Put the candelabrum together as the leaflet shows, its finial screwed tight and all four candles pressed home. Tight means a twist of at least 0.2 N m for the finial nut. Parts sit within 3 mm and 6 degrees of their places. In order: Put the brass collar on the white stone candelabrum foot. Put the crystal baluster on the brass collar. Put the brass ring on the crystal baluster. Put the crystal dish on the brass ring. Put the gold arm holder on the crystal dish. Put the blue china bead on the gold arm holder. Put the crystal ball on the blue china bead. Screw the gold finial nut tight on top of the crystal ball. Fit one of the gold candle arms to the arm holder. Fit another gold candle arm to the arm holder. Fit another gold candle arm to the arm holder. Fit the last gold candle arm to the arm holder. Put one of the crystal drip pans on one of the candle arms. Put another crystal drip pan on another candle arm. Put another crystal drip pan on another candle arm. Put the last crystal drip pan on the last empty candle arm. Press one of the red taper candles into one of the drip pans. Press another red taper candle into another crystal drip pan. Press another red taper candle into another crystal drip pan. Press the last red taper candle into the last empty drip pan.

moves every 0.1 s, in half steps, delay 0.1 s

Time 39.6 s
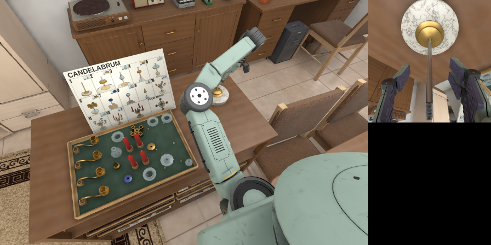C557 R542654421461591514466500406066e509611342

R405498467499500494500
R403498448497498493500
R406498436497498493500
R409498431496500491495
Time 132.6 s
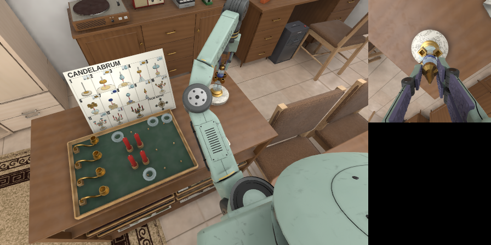C557 R548638420500600500405500531026e513614345

hold
R502500500
hold
hold
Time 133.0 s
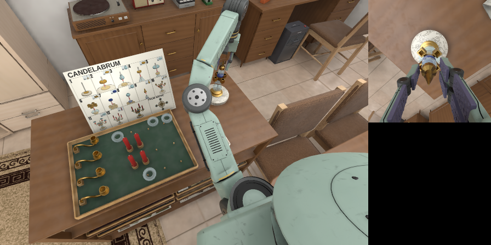C557 R548638420500600500405500530035e513614345

R500500500500476500500
R500500500500432500500
R500500500500396500500
R500500500500386500500
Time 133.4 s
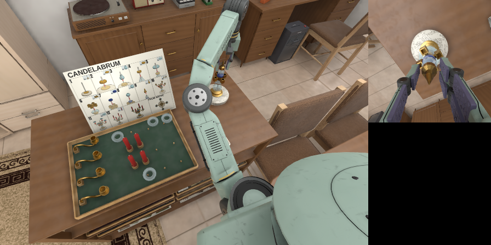C557 R548638420500600500401500490035e513613345

R500500500500382500500
R500500500500384500500
R500500500500384500500
R500500500500382500500
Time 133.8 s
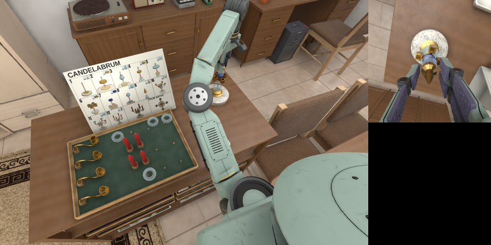C557 R548638420500600500441500420035e513612344

R500500500500382500500
R500500500500384500500
R500500500500384500500
R500500500500382500500e498498498
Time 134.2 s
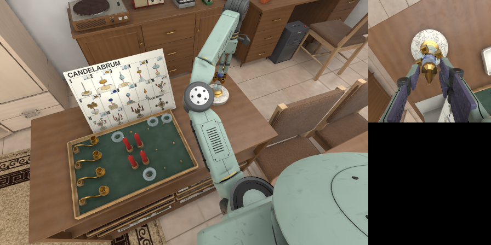C557 R548638420500600500520500402035e513610343

R500500500500384500500
R500500500500384500500
R500500500500384500500
R500500500502382500500
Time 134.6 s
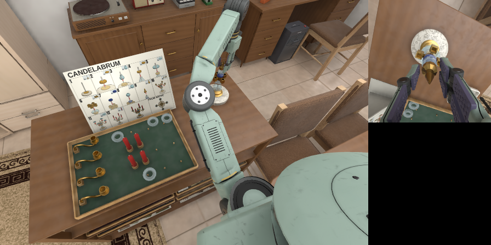C557 R548638420500600500586500449035e513609343

R498500500502382500500
R500498500500384498500
R500500500500382498500
R500500500500384500500
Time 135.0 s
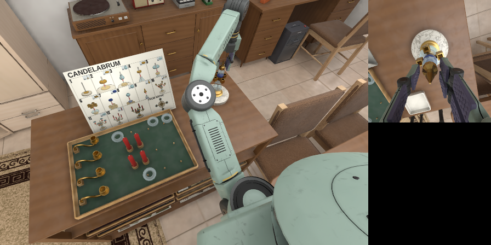C557 R548638420500600500596500529035e513607342

R500500500500382500500
R500498500500382500500
R500500500500384500500
R500500500500386500500
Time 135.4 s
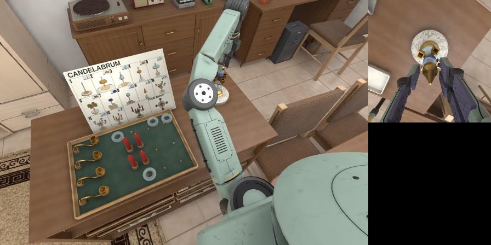C557 R548638420500600500542500591035e514604341

R500500500500384500500
R500500500500384498500
R500500500500382498500
R498500500500382500500
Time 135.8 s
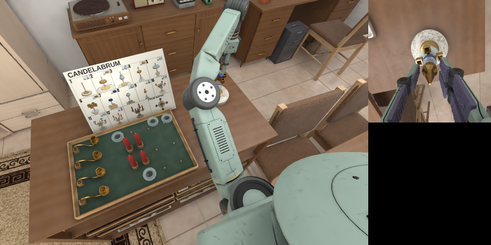C557 R548638420500600500461500592035e514602339

R500500500500408500500
R500500500500450500500
R500500500
hold
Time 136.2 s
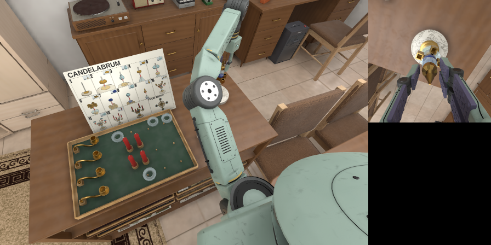C557 R548638420500600500427500568035e515600338

R500500500500502500487
hold
hold
hold
